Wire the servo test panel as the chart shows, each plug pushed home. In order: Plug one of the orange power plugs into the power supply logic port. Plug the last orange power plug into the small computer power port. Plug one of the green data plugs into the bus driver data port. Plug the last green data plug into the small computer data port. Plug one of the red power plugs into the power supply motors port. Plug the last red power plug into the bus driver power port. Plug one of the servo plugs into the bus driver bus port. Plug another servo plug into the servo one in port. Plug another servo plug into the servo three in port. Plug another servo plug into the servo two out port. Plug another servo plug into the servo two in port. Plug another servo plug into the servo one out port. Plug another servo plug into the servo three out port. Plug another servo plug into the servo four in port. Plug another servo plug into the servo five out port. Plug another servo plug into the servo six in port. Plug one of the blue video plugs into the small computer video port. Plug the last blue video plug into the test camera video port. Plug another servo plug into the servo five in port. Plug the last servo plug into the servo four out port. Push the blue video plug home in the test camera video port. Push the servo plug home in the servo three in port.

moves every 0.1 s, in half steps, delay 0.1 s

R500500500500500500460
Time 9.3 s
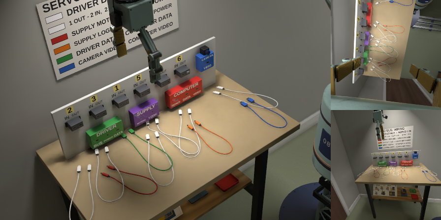C539 R461695547500600499559500419176e576587567

R501504502501506502460
R504508507500514504460
R506514512501522506500
R510520515500528509460
R510524515502532512460
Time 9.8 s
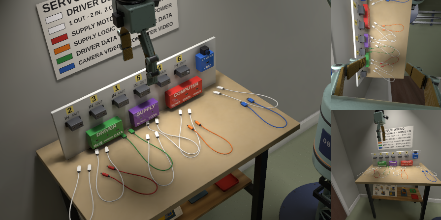C539 R462697549497600500548502412143e578585567

R510520520502534512460
R511522517502534512460
R509524518503534510460
R511522517503534510460
R509522518502534512460
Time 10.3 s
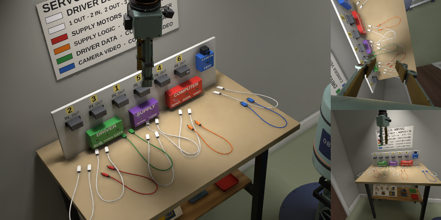C539 R465704554487599504516506402071e585581568

R512522519502532512460
R512520519504532512500
R509524518503534510500
R509524518503534510500
R508522520503534510500
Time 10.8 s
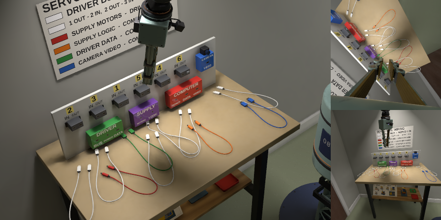C539 R468710559480597512483508402024e590579568

R509524518503534510500
R508524516504534512500
R510524515504534512500
R513524516501534511500
R512524519501534511500
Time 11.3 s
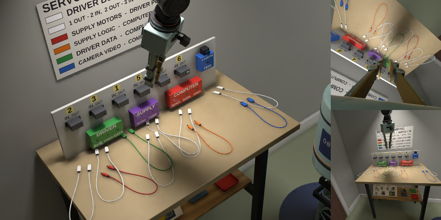C539 R471717563475595521452507413024e592579567

R512524519503534510500
R512524519503534510500
R510524520503534510500
R508522520503532510500
R507516514504526507500
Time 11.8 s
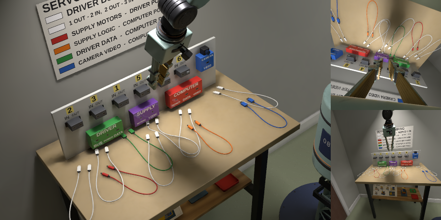C539 R474723569474592530426501433024e591579565

R505510509503518505500
R502506504501510502500
hold
hold
hold
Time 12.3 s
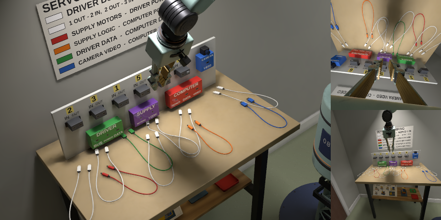C539 R475726570475591534419500442024e589580564

R500500500
R500510500e502510499
R501524502e502524499
R500540500e500538500
R500550500e496544497
R500552500e496544497
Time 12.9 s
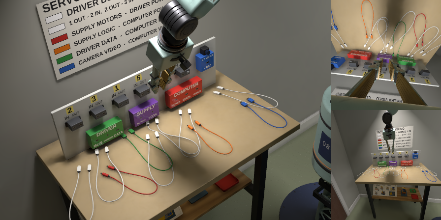C539 R475731571475591534419500442024e588585564

R500544500e499542498
R502540499e502540499
R500540500e502540499
R500542500e500540500
R500538500e502540499
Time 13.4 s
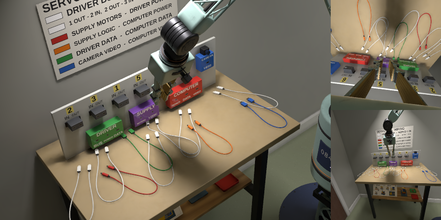C539 R475743570475591534419500442024e588597564

R500528500e507538501
R500514500e507522501
hold
hold
hold
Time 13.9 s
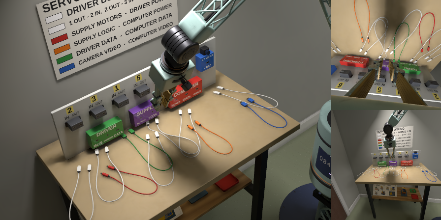C539 R475749570475591534419500442024e589604564

hold
R517514511494500497518
R534530523489500492500
R555542537483498489500
R570548543478498484500
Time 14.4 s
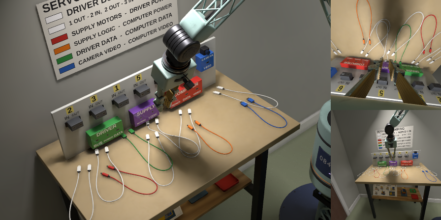C539 R479752573477592531419500442025e589603566

R574548547475498482500
R569548541474498480500
R559552535477498482500
R545552526484500486500
R529548517490500489500
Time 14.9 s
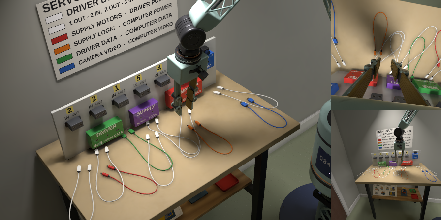C539 R497766584490599511420499440042e591602578

R516538510
R507522505
hold
hold
R500500500
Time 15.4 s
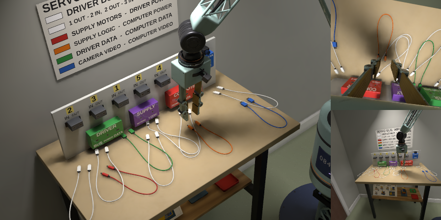C539 R501774586494600506420499440042e586604581

R500504500499500498477
R500518500497500499500
R500534500496500497500
R502554499495500496500
R501564497495500496500
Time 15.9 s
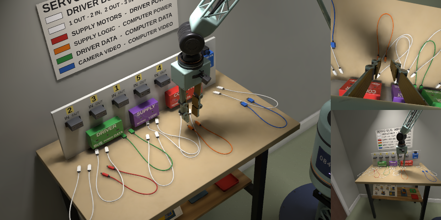C539 R501778586496600505420499440030e583606581

R502558499
R502544499498500501500
R502526499
R500514500
hold
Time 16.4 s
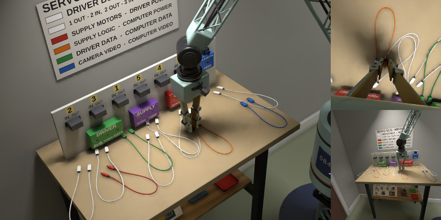C539 R501791586498600502420500440019e572611582

R500502500
hold
R500502500500500500481
hold
hold
hold
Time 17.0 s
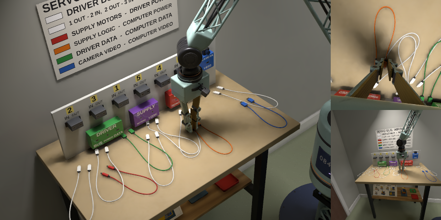C539 R502792586498600502420500440011e572612582

hold
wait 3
R502478499
R501454497
R495428498
R483420502
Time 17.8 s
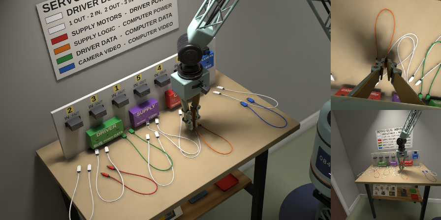C539 R502787586497600502420499440010e576609582

R463418506499502498500
R438430507
R414458509
R402488511502502499500
R406516511
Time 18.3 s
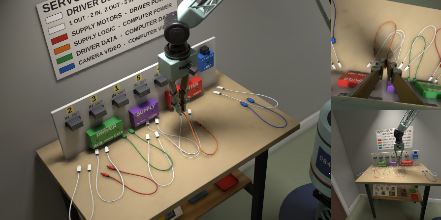C539 R489767587498600502420499440010e580607583

R424534510
R447542516
R466544522
R480538526
R487532523
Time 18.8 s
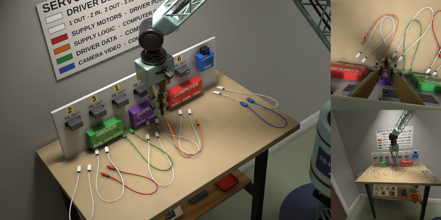C539 R471775591499600503419501441010e564617585

R494518514
hold
hold
hold
R496502500
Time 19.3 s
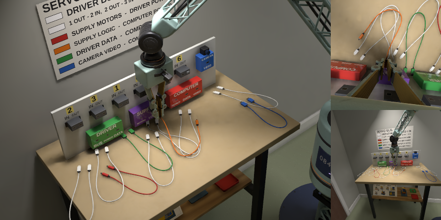C539 R470779594497600503419499441010e561619586

R495500503
R494500505
R493498508
R489500513
R489500517
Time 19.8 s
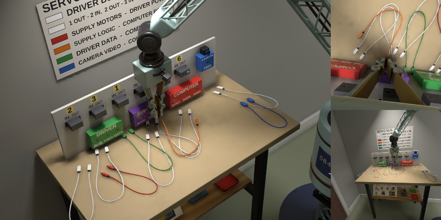C539 R468779595497600503419499441010e560620587

R489498517
R488498515
R492498511
hold
hold
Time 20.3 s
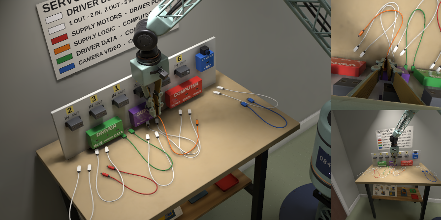C539 R467779597499600501419500441010e559621589

hold
R496498505
R498500501504500503514
R498500501503500501507
hold
